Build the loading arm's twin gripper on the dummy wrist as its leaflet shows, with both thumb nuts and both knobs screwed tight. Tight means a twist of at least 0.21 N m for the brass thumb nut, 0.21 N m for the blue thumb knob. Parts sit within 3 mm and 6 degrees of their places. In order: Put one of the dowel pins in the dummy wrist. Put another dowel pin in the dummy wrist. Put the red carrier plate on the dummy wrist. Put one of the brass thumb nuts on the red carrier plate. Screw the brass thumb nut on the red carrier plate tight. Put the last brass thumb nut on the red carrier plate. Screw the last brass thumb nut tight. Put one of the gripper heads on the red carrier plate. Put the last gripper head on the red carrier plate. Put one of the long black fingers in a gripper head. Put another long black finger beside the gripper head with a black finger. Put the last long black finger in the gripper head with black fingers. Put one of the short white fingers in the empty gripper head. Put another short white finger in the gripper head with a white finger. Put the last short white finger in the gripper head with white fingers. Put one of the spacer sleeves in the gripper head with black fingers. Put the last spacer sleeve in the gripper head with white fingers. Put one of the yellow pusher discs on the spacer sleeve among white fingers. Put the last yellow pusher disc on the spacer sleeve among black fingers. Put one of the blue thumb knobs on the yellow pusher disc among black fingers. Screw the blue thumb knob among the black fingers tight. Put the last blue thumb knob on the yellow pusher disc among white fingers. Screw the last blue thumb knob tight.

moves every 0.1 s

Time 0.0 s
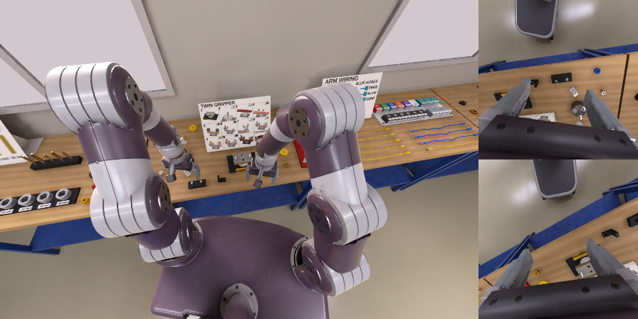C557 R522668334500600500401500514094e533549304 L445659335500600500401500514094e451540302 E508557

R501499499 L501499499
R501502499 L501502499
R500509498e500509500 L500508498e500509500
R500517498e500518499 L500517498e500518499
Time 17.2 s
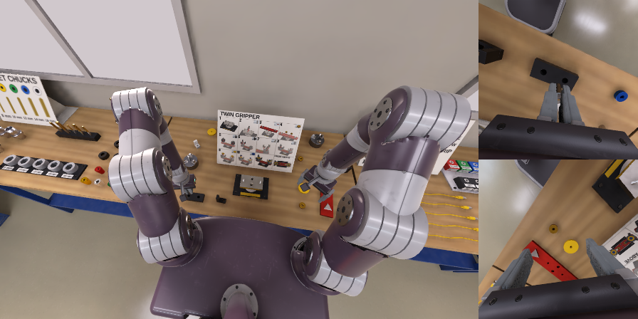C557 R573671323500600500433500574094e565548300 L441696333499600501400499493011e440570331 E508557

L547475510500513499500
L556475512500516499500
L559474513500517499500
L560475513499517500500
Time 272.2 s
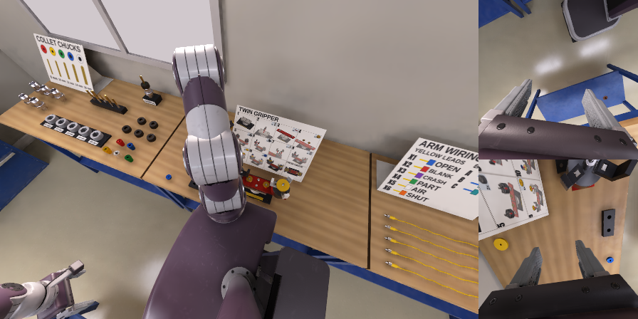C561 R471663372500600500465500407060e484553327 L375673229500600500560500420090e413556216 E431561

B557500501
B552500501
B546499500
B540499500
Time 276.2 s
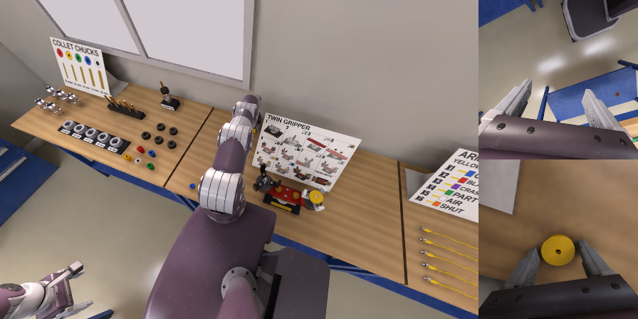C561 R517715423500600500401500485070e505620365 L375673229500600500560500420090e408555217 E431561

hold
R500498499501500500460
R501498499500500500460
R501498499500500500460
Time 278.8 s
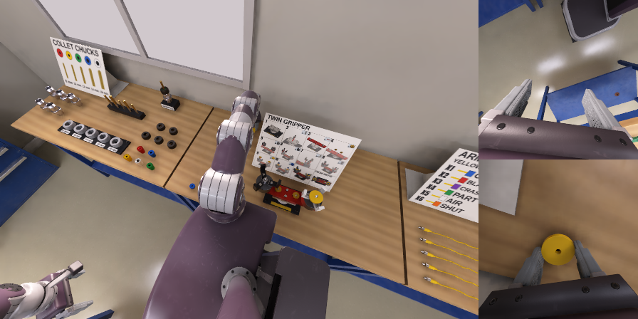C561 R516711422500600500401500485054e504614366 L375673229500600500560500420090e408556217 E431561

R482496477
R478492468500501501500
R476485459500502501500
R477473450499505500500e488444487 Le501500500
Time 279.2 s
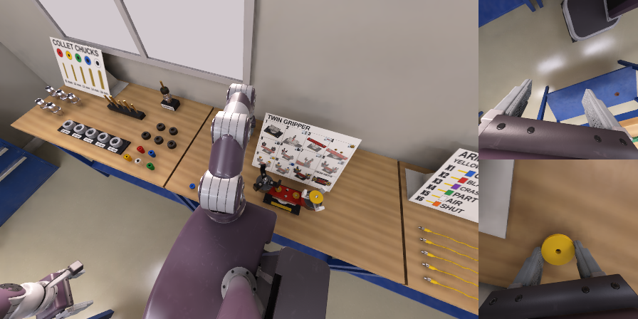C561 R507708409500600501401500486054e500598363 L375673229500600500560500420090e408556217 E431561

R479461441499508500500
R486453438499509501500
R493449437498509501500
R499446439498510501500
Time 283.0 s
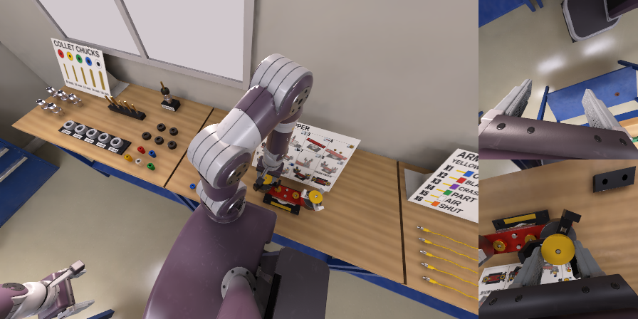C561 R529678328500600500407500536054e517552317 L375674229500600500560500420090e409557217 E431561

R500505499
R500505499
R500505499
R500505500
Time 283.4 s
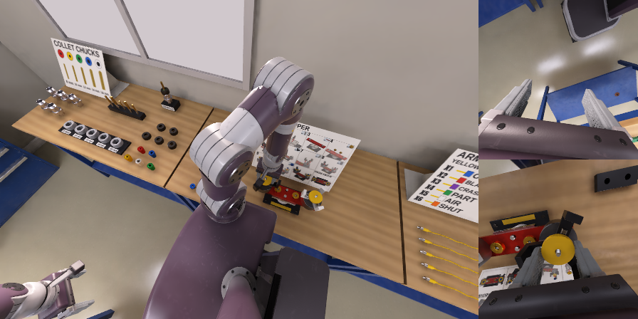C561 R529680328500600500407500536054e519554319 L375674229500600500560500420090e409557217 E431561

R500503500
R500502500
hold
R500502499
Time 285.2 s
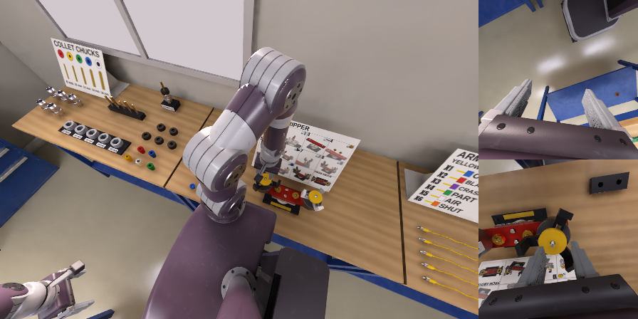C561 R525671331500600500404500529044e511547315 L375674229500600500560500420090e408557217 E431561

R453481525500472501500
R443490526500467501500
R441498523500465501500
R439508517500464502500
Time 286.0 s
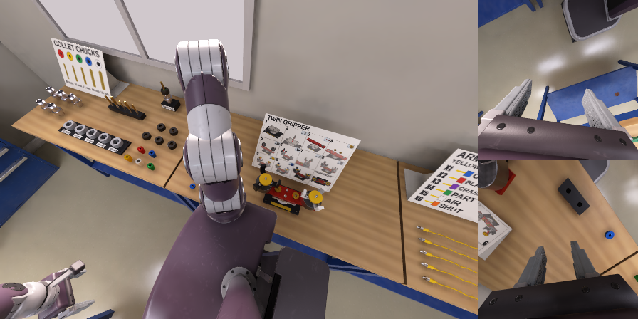C561 R477677344501600500423501436044e480552330 L375674229500600500560500420090e409557218 E431561

R437547489500464502500
R438546483501465501500
R440545478501465501500
R448540478501470501500
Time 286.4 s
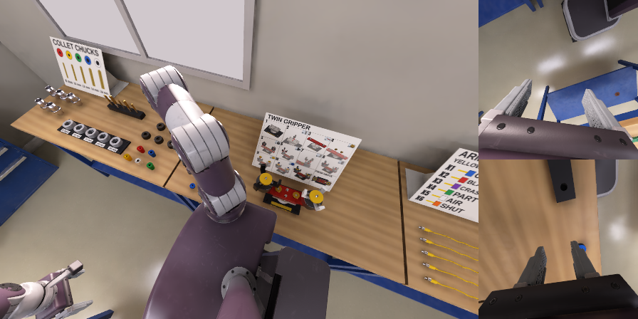C561 R451697337501600499466500406044e454570333 L375672229500600500560500420090e409555217 E431561

R459532480501477501500
R476522486501485502500
R490513493501493501500
R497506498
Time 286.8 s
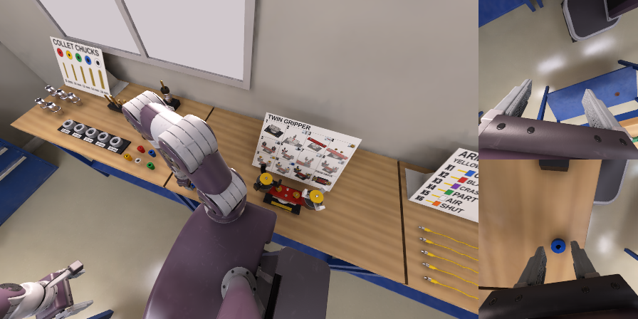C561 R439708332501600500489500401044e443581328 L376673229500600500560500420090e409555218 E431561

R500502499500499501500
hold
hold
hold
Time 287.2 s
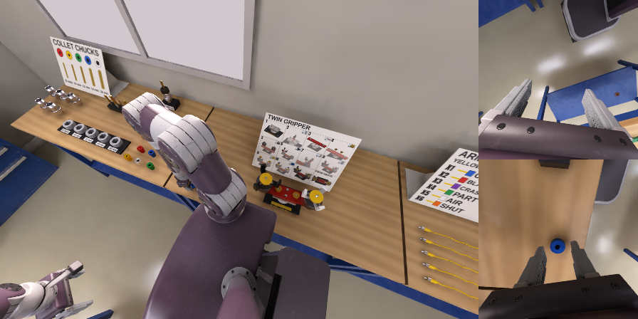C561 R439708331500600500490500401044e443581328 L375672229500600500560500420090e409555217 E431561

R501502500
R501505501
R501509501
R501511501
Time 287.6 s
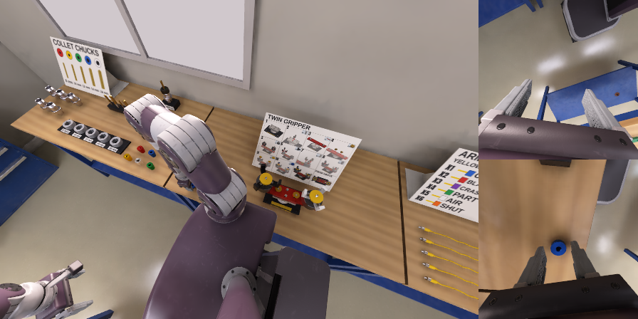C561 R439711332500600500490500401044e442584329 L375672229500600500560500420090e409555217 E431561

R501510499
R500507499
hold
hold
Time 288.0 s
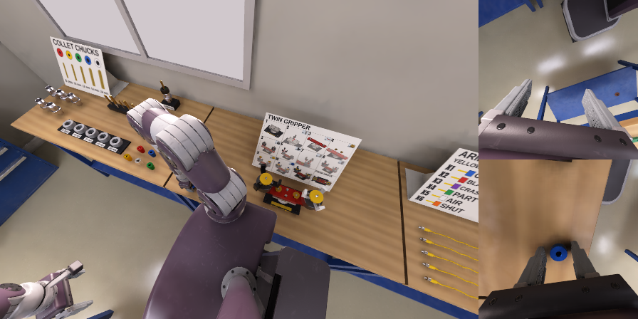C561 R439714332500600500490500401044e442587330 L375672229500600500560500420090e409555217 E431561

R501499500500500500460
R501499500500500500460
R500499500500500500473
R500499499
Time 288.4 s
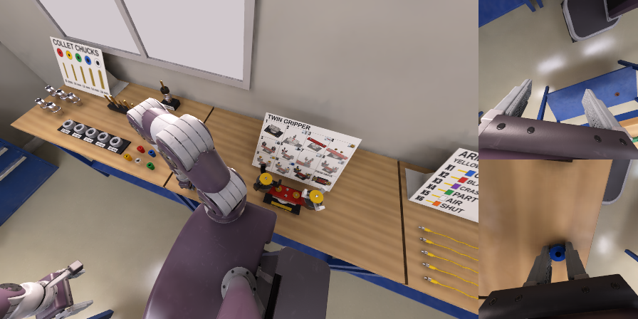C561 R439714332500600500490500401026e442587330 L375672229500600500560500420090e409555217 E431561

R501499499
hold
hold
hold
R500494499
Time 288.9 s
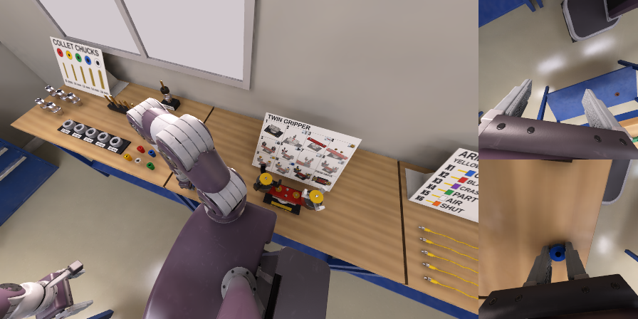C561 R439714332500600500490500401026e442587330 L375672229500600500560500420090e409555217 E431561

R499487499
R493476500500499500500
R486466502500497500500e498469492 Le501500500
R475457503500495500500
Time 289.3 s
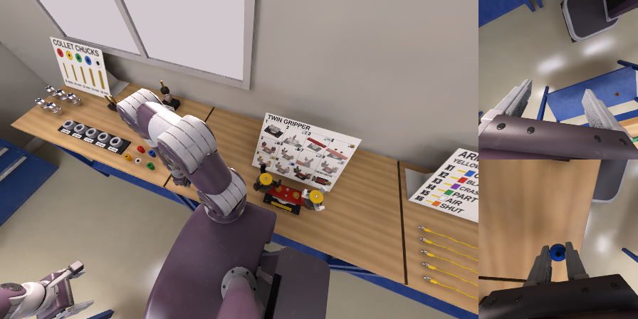C561 R434703332500600500492500400026e442578327 L375673229500600500560500420090e409556217 E431561

R467453503500493500500
R464454504500493500500
R467461504499494500500
R475472503499495500500
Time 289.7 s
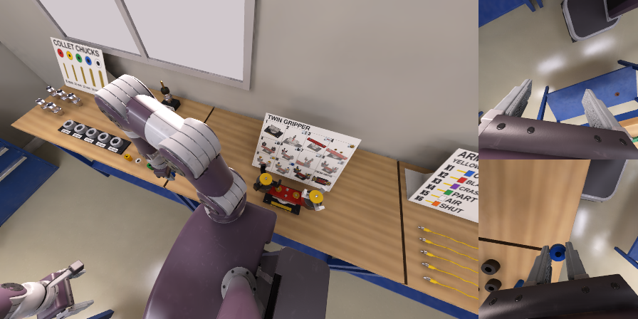C561 R420685335500600500502500400026e443564320 L375673229500600500560500420090e409556218 E431561

R484482502500496500500
R493492501
R498497500
hold
hold
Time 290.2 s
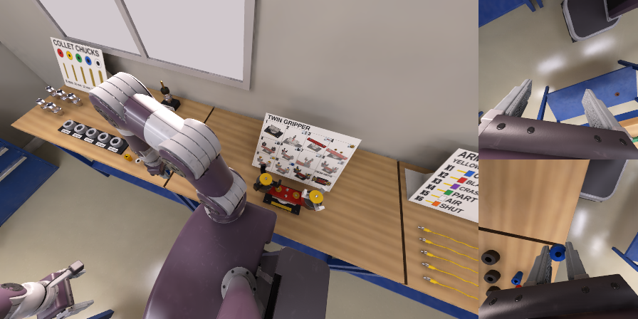C561 R417682335500600500505500400026e443562318 L376673229500600500560500420090e409556217 E431561

hold
B497500500
B490500500
B481500500
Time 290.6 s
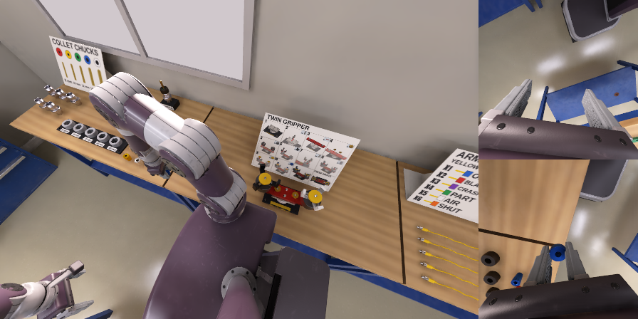C561 R418682334500600500505500400026e444562318 L376674229500600500560500420090e410556217 E431561

B472500500
B465500500
B459500500
B453500500
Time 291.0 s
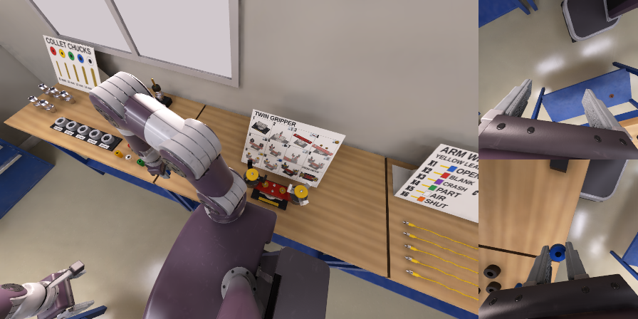C561 R417682334500600500505500400026e441561319 L376673229500600500560500420090e407556218 E431561

B446500500
B441500500
B437500499
B433500499
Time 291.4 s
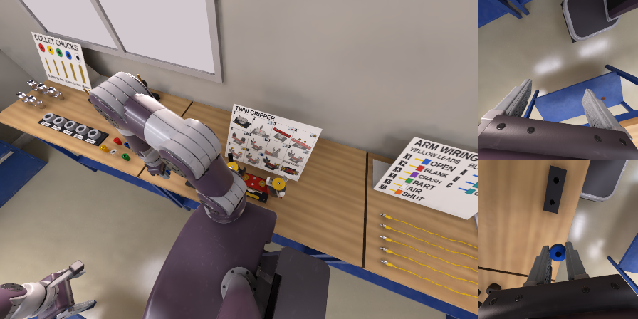C561 R418682334500600500505500400026e440562319 L376673229500600500560500420090e407556218 E431561

B430500500
B430500500
B429500500
B429500500
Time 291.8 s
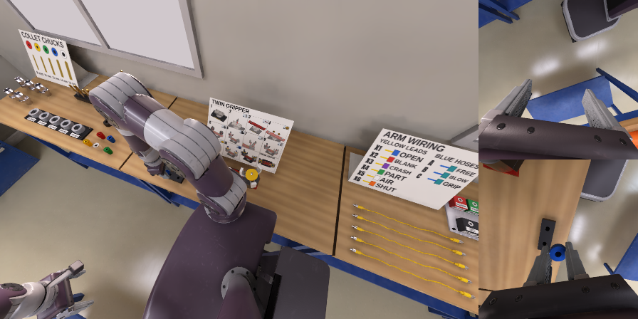C561 R417682335500600500505500400026e439562320 L376673229500600500560500420090e406556219 E431561

B429500500
B432500500
B435500500
B438500499
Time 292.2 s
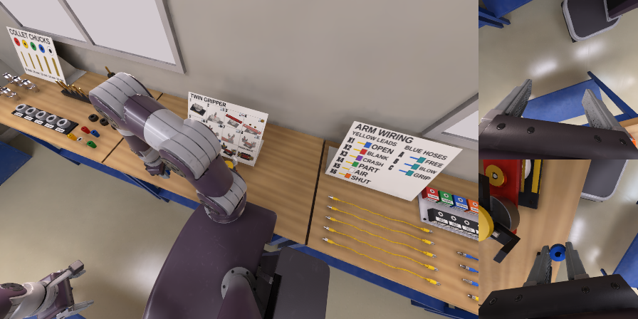C561 R416682335500600500505500400026e439562320 L375673229500600500560500420090e406556219 E431561

B443501499
B448500500
B455500500
B461500500
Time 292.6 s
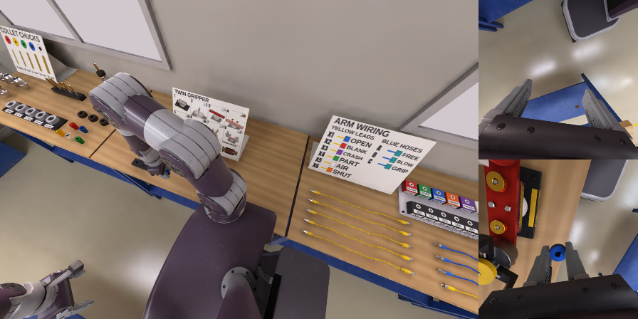C560 R416682335499600500505501400026e440562320 L375673230500600500560500420090e406556219 E431561

B468500500
B475500500
B484500500
B492500500
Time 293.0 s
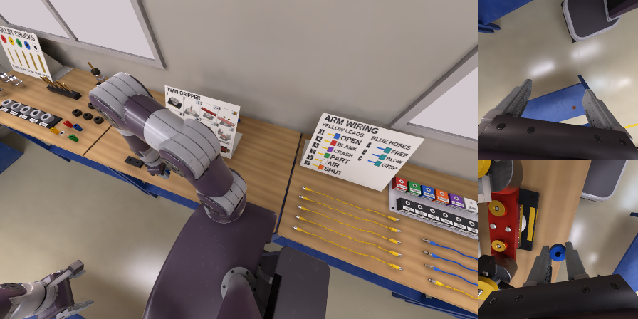C560 R416682335499600500505501400026e441562319 L375673230500600500560500420090e408556218 E431561

hold
hold
hold
hold
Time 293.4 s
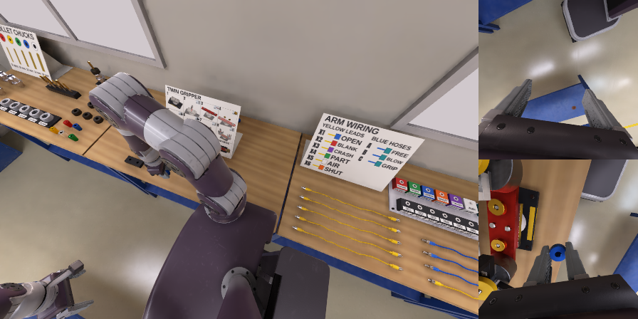C561 R417682335500600500505500400026e443562318 L376673229500600500560500420090e410556217 E431561

hold
R502500499 L502500499
R501505500e499507500 L501505500e499507500
R500513500e500514500 L500513500e500514500
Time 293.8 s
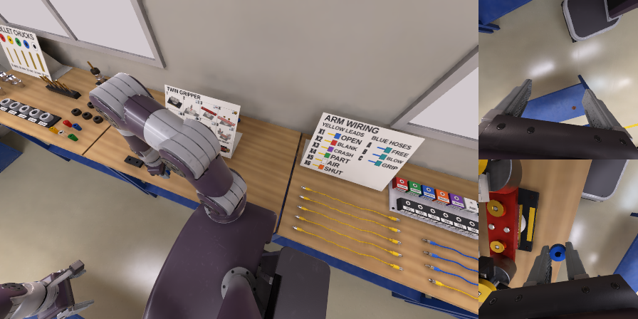C561 R417682335500600500505500400026e442561319 L375673229500600500560500420090e409555218 E431561

R500519499e500520500 L500519499e500520500
R501518499e500520499 L500519499e500520500
R501513499e500515500 L501513499e500515500
hold
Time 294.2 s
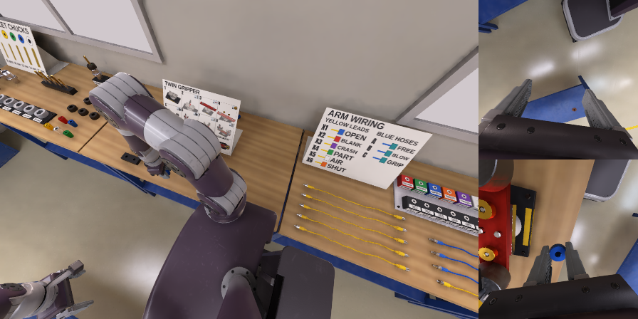C561 R417682335500600500505500400026e443561318 L375673229500600500560500420090e409556217 E431561

hold
L501500500
R501500500
hold
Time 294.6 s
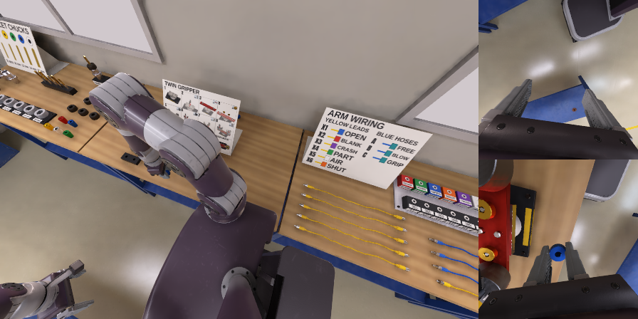C561 R417682335500600500505500400026e443562318 L375673229500600500560500420090e409556217 E431561

R501498500
R501493500
R500485501500497500500
R498472507500490500500
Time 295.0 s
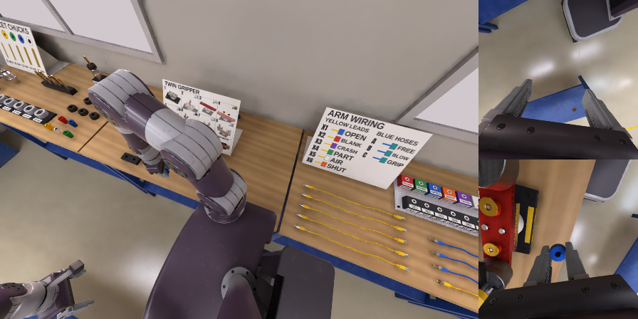C561 R417678335500600500508500400026e444560318 L375673229500600500560500420090e409556217 E431561

R496462515500482500500
R493458524500471499500
R490460531500463499500
R488471536500458499500
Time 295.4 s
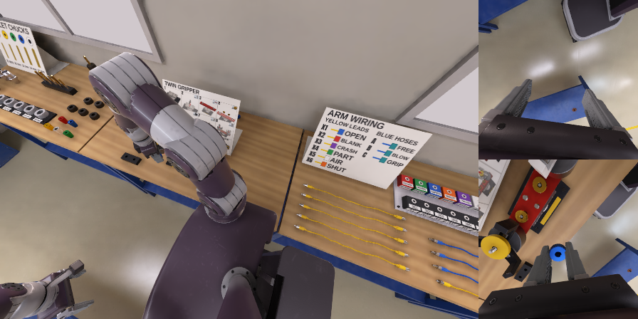C561 R412661347499600500551500414026e450552318 L375673229500600500560500420090e409556218 E431561

R487482538501456500500
R487492538501456500500
R487497538501456500500
R488499537501457500500
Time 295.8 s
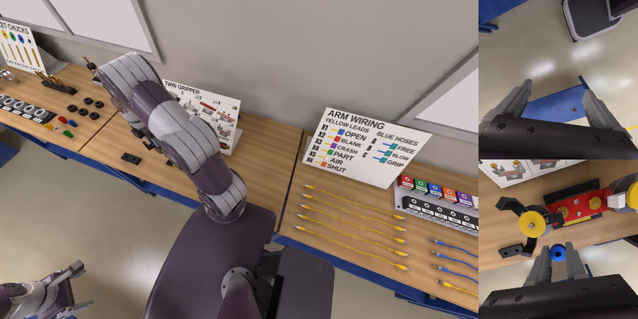C561 R407658363500600500593500464026e448556325 L375673229500600500560500420090e409556217 E431561

R489500535501458501500
R491505529501464501500
R493509522501473500500
R496510513501484500500
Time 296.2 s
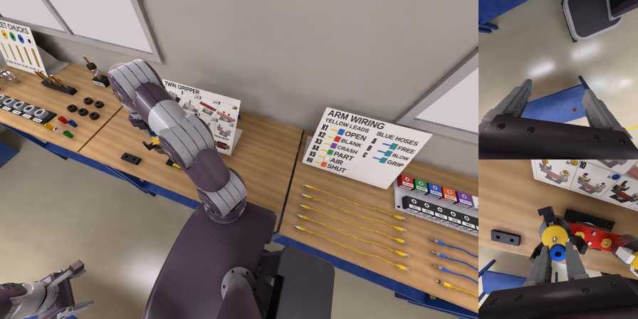C561 R403661374501600500599499511026e444564333 L375673229500600500560500420090e409556217 E431561

R498509506500492501500
R500504501500497501500
hold
R501499499
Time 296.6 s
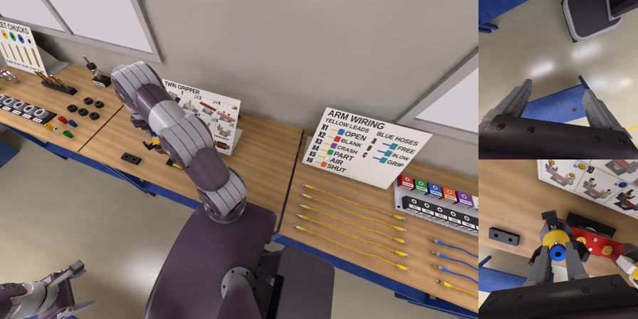C561 R403663375500600500599500515026e443566335 L376673229500600500560500420090e409556217 E431561

hold
hold
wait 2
R501498498
hold
